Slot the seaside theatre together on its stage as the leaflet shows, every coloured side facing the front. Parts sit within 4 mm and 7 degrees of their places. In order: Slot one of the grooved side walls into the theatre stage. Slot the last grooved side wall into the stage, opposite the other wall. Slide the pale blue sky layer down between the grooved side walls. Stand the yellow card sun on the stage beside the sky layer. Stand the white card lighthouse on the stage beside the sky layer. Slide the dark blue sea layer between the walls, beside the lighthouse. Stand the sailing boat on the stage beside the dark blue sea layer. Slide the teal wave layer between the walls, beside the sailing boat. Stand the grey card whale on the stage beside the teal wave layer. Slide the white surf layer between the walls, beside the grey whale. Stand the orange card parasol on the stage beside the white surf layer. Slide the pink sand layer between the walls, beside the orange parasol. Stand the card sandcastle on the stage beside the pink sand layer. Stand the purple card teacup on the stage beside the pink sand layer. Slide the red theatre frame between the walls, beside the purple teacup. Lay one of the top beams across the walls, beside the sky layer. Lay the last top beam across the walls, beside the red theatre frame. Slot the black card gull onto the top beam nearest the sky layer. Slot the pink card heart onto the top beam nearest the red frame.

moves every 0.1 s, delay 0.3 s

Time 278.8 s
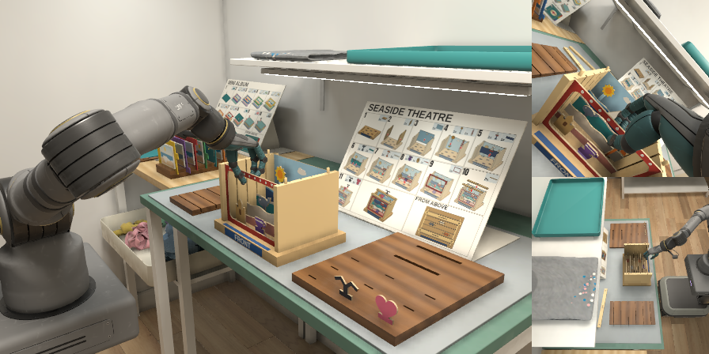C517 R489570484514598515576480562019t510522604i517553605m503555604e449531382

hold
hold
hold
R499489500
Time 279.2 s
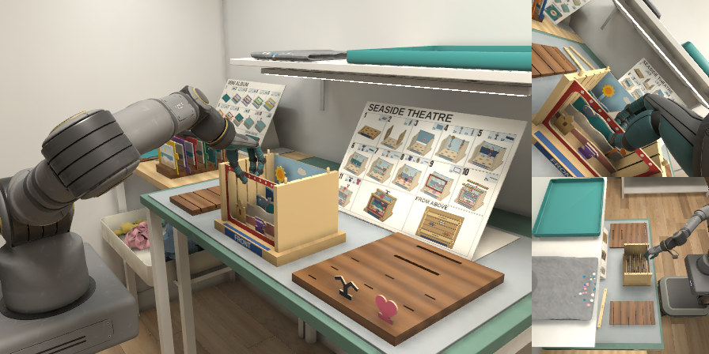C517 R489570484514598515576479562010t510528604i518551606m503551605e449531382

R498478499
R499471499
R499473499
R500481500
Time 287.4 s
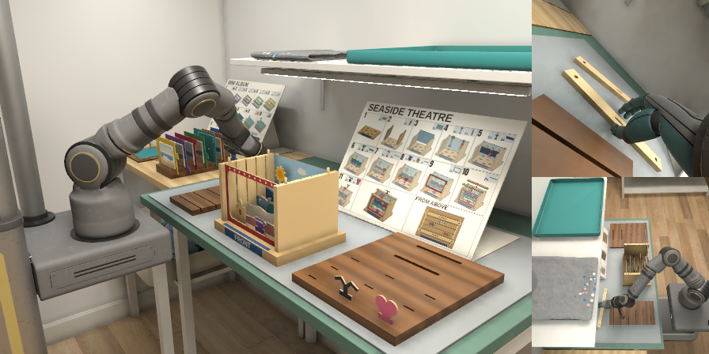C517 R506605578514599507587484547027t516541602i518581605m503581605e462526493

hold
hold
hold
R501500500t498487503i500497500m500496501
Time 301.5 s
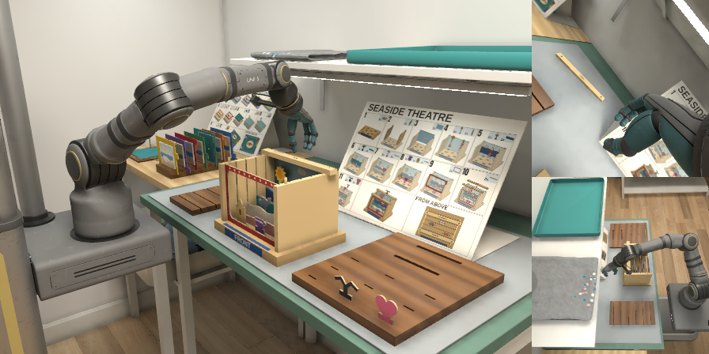C517 R521569543500600500572500570032t512517605i518562605m503562605e455527462

R503533560
R503530561
R503525559e513522553
R503521556
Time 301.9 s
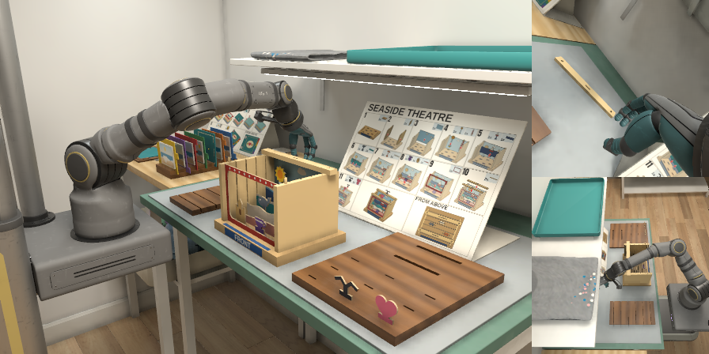C517 R523583563501600501571499570032t512517605i518562605m503562605e463530476

R502517549
R502514541
R502510530
R502507521
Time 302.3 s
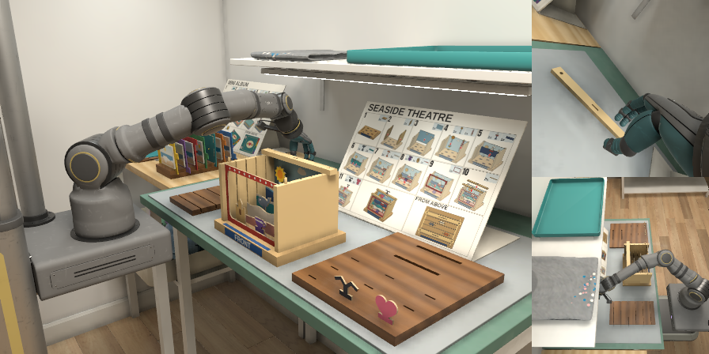C517 R524592583501600501571499570032t512517605i518562605m503562605e468537495

R501504512
hold
hold
hold
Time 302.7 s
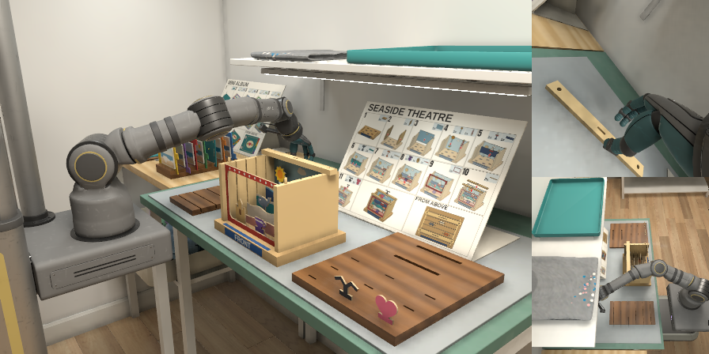C517 R525596596501600501571499570032t512517605i518562605m503562605e468543507

hold
hold
R500499499
R500499498
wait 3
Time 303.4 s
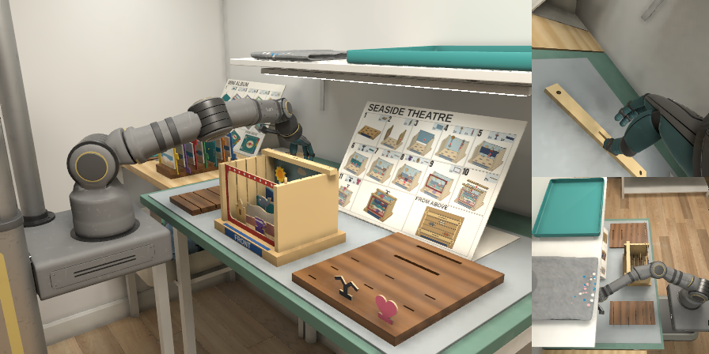C517 R525596597501600501571498570032t512517605i518562605m503562605e468543509

R500506500
R500513500
R500519500
R500520500
R500517500
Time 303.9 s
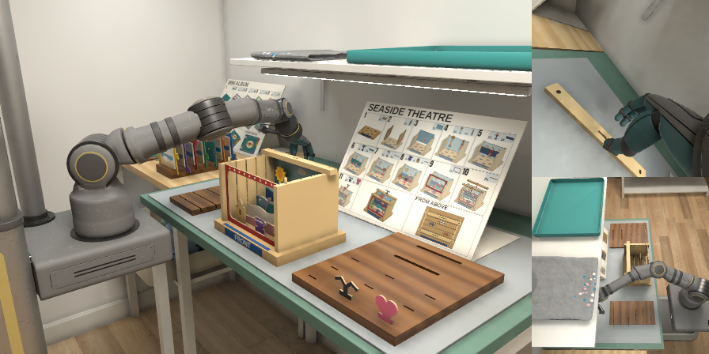C517 R525597597501600501571498570032t512517605i518562605m503562605e468543508

R500513499
R500507499
hold
hold
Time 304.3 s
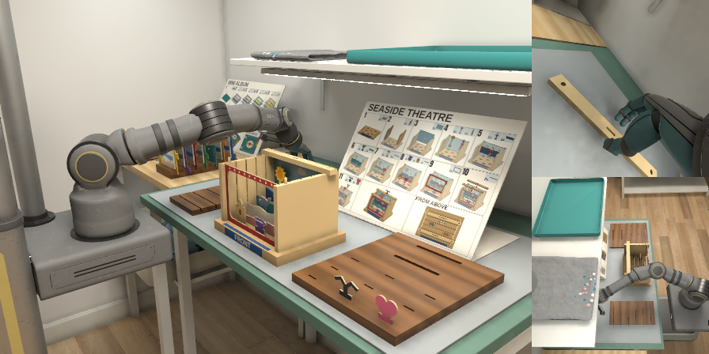C517 R525603597501600501571498570032t512517605i518562605m503562605e468546509

R500500500
hold
Rt501507500i500494500m500494500
Rt501511500i500491501m500490500
Ri500491500
Ri500494500
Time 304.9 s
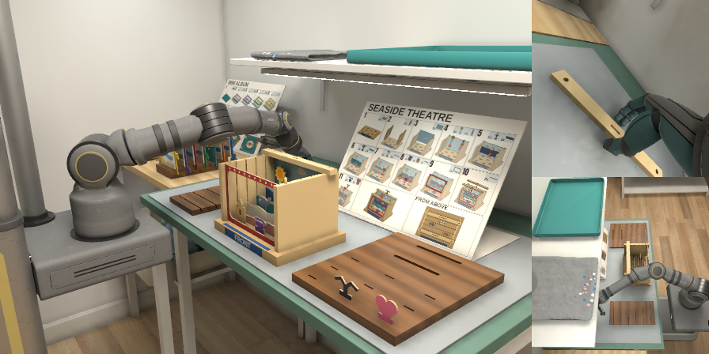C517 R525605597501600501571498570032t512517605i518562605m503562605e468546509

Rt501505499i500495499m500496499
Rt501508499i500493499m500495499
Rt501510498i499491498m500494498
Rt501513497i499490497m501494497
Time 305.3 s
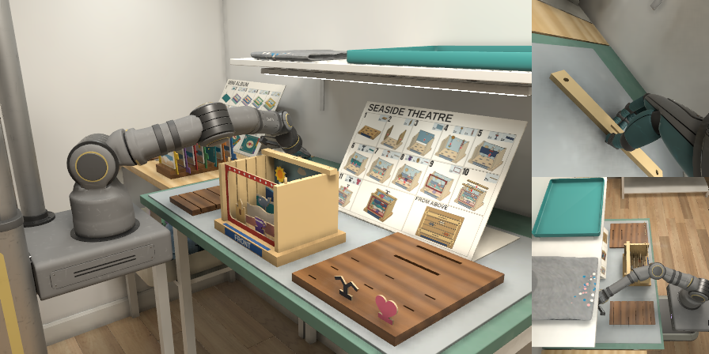C517 R525605597501600501571498570016t514524605i518553606m503554606e468546509

Rt501515495i499489496m501494496
Rt501518494m501494496
hold
hold
R500498499
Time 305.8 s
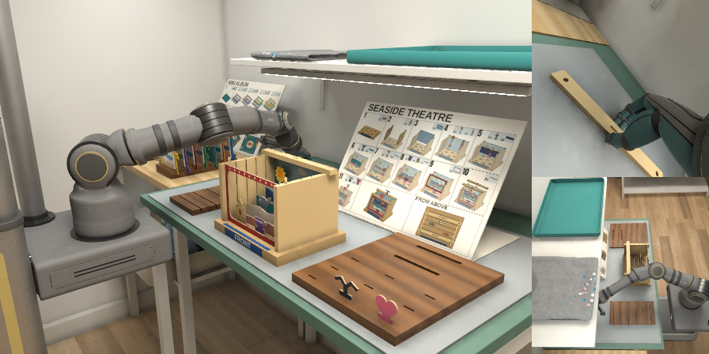C517 R525605597501600501571498570015t513524605i518552606m504552605e468546509

R500496499
R500492500e500501498
R500489500
R500487500
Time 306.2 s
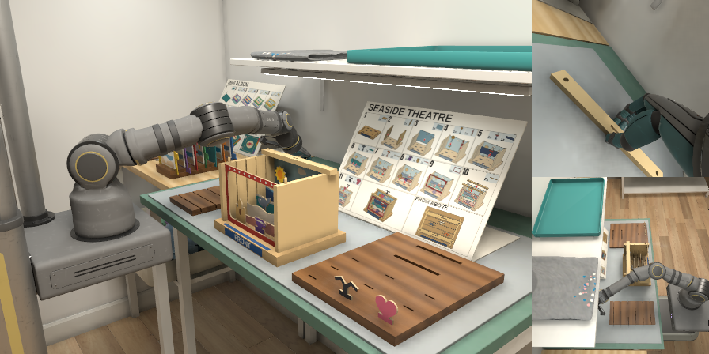C517 R525605597501600501571498570015t513525605i518552606m504552604e468546509

R501486499
R500490500
hold
R500498500
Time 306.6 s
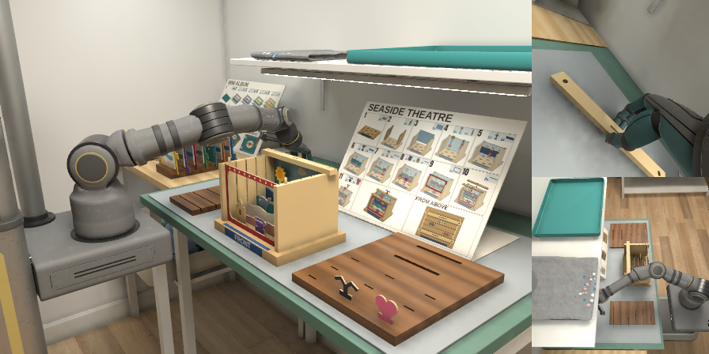C517 R525602597501600501571498570015t513525605i518552606m504552604e468546508

hold
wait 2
R497492492
R493483483
R488473471
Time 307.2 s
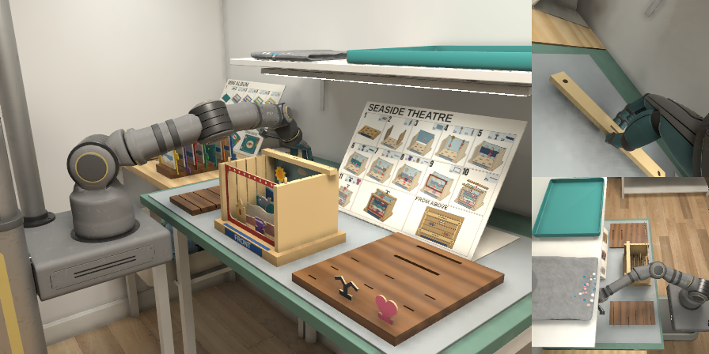C517 R525600597501600501571498570015t513525605i518552606m504552604e468545508

R484467462
R482463455e491467451
R480461451e487468448
R480460449e482471448
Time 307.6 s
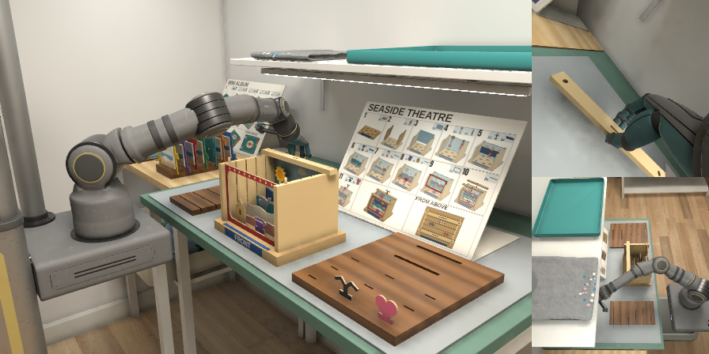C517 R522594590502600501571498570015t513525605i518552606m504552604e468540503

R481461448e478473450
R482462447e474478451
R482463446499501501500e472482453
R483465445
